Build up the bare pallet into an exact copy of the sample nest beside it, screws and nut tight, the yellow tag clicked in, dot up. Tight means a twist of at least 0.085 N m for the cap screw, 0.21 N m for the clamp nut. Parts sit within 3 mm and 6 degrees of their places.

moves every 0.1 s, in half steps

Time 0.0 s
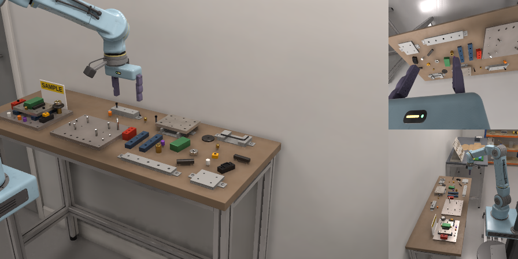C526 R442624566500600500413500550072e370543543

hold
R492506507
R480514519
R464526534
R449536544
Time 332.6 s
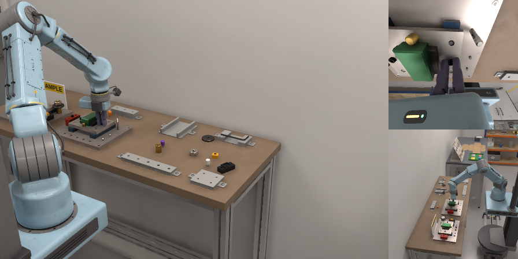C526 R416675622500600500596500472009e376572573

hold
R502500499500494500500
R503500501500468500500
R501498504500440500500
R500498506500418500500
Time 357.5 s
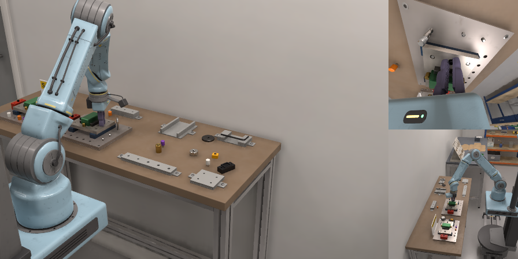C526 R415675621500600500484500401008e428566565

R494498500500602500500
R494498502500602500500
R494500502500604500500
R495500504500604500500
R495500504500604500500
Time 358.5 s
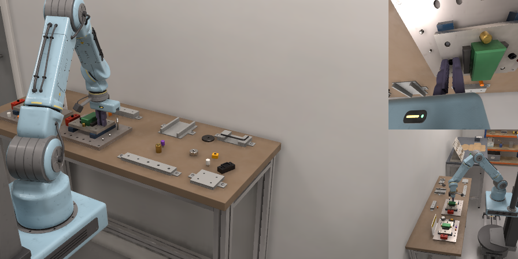C526 R414675623500600500410500543008e409564568

R501498504500602500500
R501498504500602500500
R501498504500602500500
R503498503500602500500
R503498503500602500500
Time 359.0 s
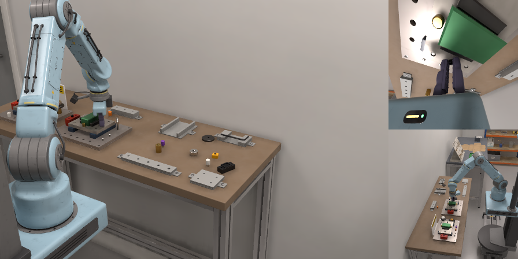C526 R415675623500600500495500600008e399565569

R503498501500602500500
R503498501500602500500
R504498499502604499500
R504498499502602499500
R503498497500602500500
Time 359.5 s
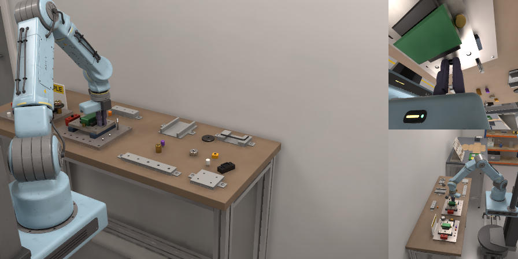C526 R416675623500600500579500561008e388567571

R503498497500602500500
R503498497500602500500
R501498497500590500500
R499498498502572499500
R499498498502542499500
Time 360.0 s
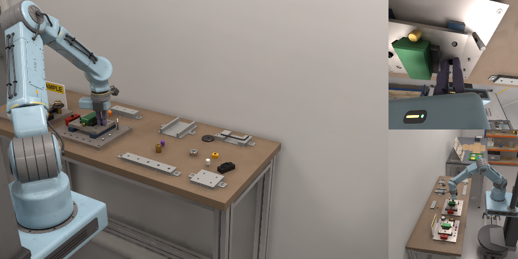C526 R416675622500600500598500478008e377571573

R500498500
hold
hold
hold
R500496500500500500514
R502496499500500500504
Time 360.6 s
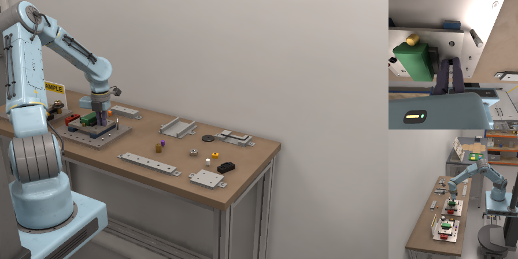C526 R416675622500600500596500472009e376572573

hold
R502500499500494500500
R503500501500470500500
R501500504500440500500
R500500504500416500500
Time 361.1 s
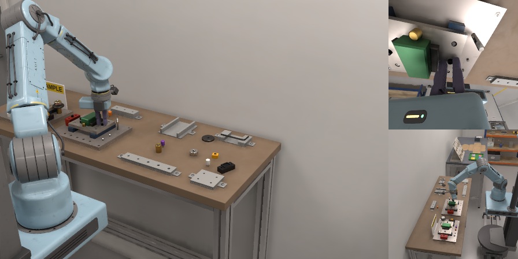C526 R417674622500600501600500495012e380570572

R500500504500404500500
R498500505500398500500
R496500506500398500500
R496500506500398500500
R497500503500398500500
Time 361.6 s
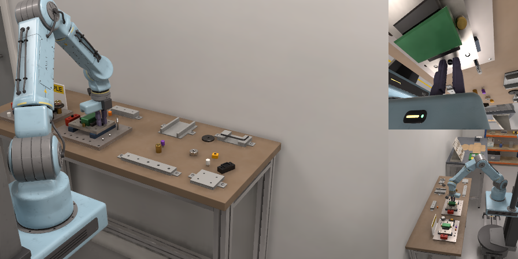C526 R416674624500600500562500578012e391566571

R496502501500398500500
R494500502500398500500
R494498500500398500500
R493500498500396500500
R495500498499396498500
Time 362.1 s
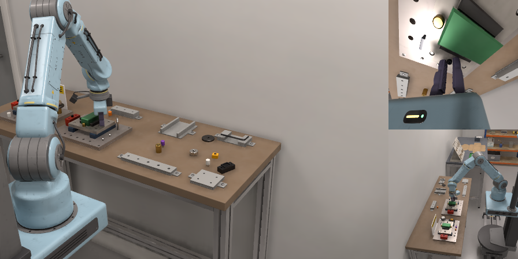C526 R415674624499600500480500598012e401564569

R495500498499398498500
R496500495500398500500
R496500495500398500500
R498500494500398500500
R498500494500398500500
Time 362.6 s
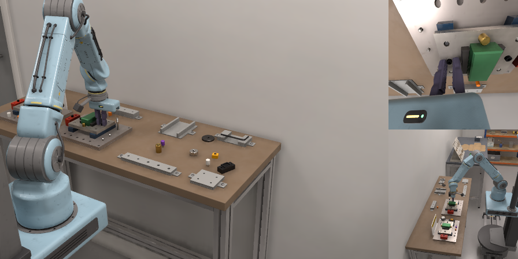C526 R414674623500600500408500538012e410564567

R500500494500398500500
R500500494500398500500
R502500493500396500500
R502500495500398500500
R505500496500398500500
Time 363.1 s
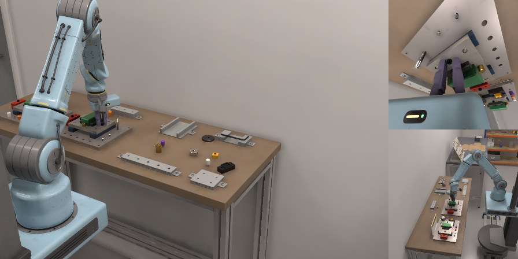C526 R414674621500600500417500445012e420564565

R506500498500400500500
R506500498500398500500
R506500498500396500500
R506500500500396500500
R506500500500398500500
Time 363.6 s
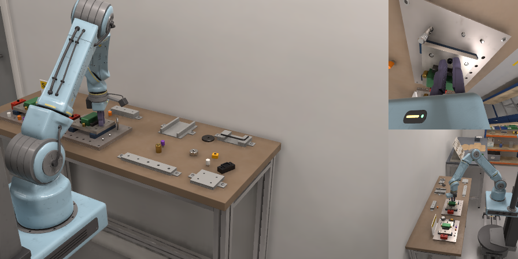C526 R415674621501600500509500400012e430566564

R506500500498400501500
R505500502500400500500
R504500505500410500500
R501500504500428500500
R501500502500458500500
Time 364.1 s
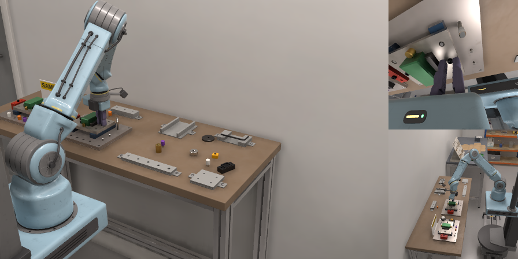C526 R416674621501600501581500441012e439570563

hold
hold
hold
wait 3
R498502501
R498504501498500501488
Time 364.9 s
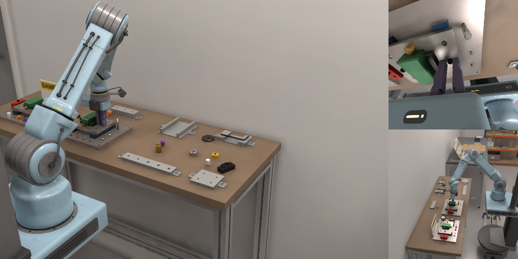C526 R416674621501600501584500447012e439570563

hold
hold
hold
hold
R500500500
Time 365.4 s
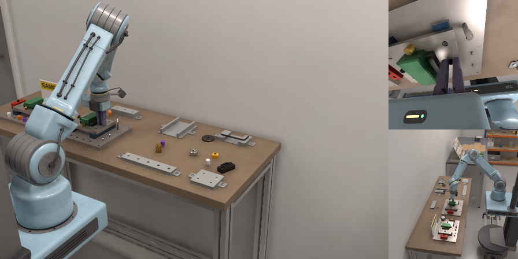C526 R416675622500600500585500447008e439571564

hold
hold
R500500500502504499500
R499500498502528499500e499498498
R499500498500556500500
R499500496500578500500
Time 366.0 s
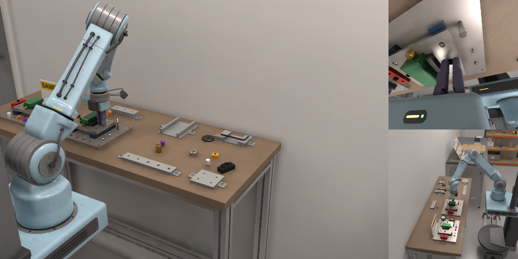C526 R416675621500600500571500430008e438570564

R497500497500592500500
R497500497500598500500
R497500497500598500500
R497500497500596500500
R497500499500596500500
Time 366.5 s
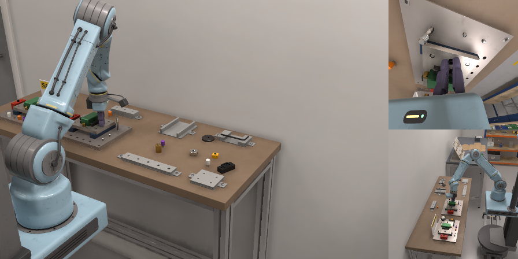C526 R415675621500600500499500400008e430567564

R496500500500598500500
R496498500498598501500
R498498501498598501500
R498500501499598498500
R497500503499600498500
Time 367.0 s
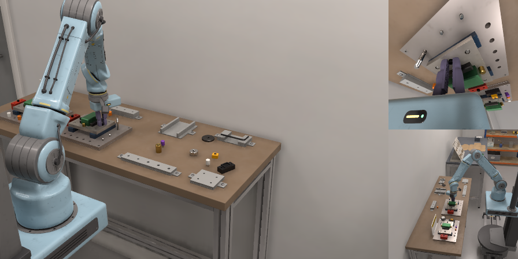C526 R414675622500600500420500440008e420564566

R497500503498600501500
R499500503498598501500
R499500503500594500500
R499500503500584500500
R501500502500570500500
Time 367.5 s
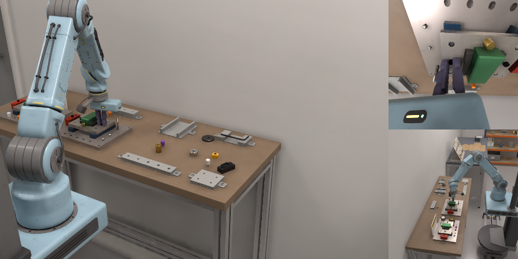C526 R414675622500600500403500526008e411564567

R501500502500540500500
R501500502500514500500
hold
hold
R501500502500518500500
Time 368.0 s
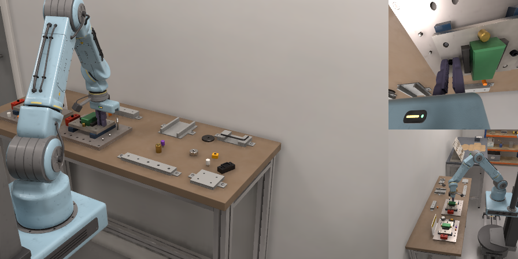C526 R414675623500600500413500549008e410564568

R501500502500538500500
R501500502500550500500
R501500502500556500500
R501500502500552500500
R500500500500544500500
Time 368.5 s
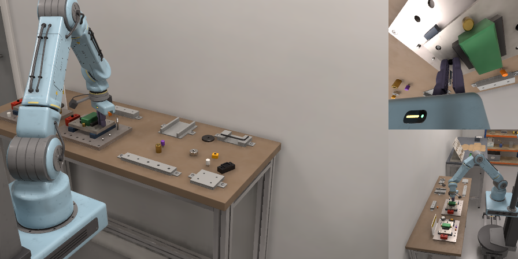C526 R415675623500600500442500582008e405564568

R500500500500526500500
hold
hold
R500500500500518500500
R501500502500536500500
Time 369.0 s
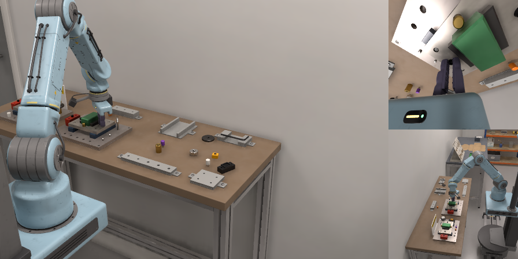C526 R415675623500600500457500590008e403564569

R503500501500550500500
R503500501500556500500
R502500499500552500500
R502500499500542500500
R502500499500526500500
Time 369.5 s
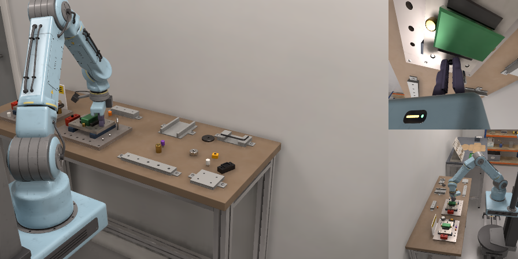C526 R415675623500600500497500600008e399565569

hold
hold
R500500500500502500514
R500500500500502500504
R501500502500500500500
